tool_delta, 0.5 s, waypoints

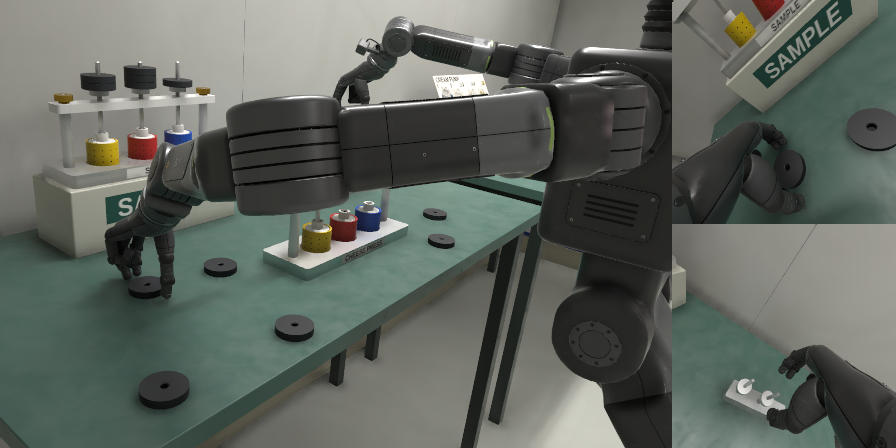R 54 218 1357, 0 100 1, -74 -1 67, 52, tips 15 13 125, 24 80 126, 7 80 125, -10 40 66, -22 39 59. L -257 402 775, 0 100 -1, 78 0 -63, 75, tips 15 -2 124, 24 -92 125, 6 -92 125, -10 -40 66, -21 -39 60. Base. Camera 1272, 3 35 94, 100 -9 0

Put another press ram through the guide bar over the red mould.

R476518575499500505501t500500500i500499499r500500500l500500500 L500500500500500500501t500499500i500500500m500501500r500500500l500500500 B500500500
